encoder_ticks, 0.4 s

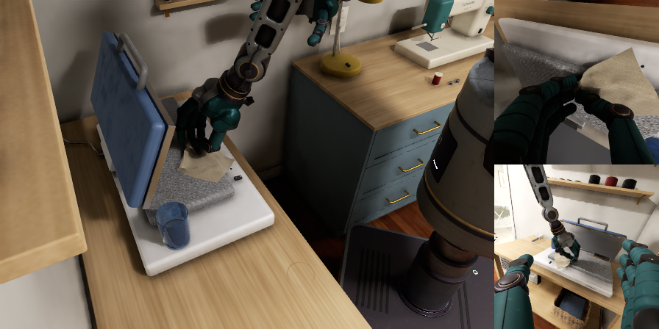R joints 47 47 7 100 63 76 -76, 684 -270 1153, 43 90 -7, 89 -41 20, 202, tips 0 -119 232, 37 116 235, 0 116 235, -37 116 235. L joints -23 63 -25 99 16 -9 -43, 865 89 909, 54 -2 -84, -67 60 -44, 0, tips 0 13 229, 37 -11 233, 0 -15 234, -37 -12 233. Torso joints 230. Camera 441 861 1625, 23 -69 -69, -95 -31 -1
2580,2580,2130,3184,2764,2909,1182,202,0,-119,232,37,116,235,0,116,235,-37,116,235,1789,2769,1764,3172,2234,1941,1559,0,0,13,229,37,-11,233,0,-15,234,-37,-12,233,230

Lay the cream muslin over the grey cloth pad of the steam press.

2560,2578,2140,3273,2898,2797,1243,180,0,-105,232,37,101,235,0,101,235,-37,101,235,1789,2766,1764,3174,2233,1942,1559,30,0,32,232,37,-30,234,0,-30,234,-37,-30,234,230
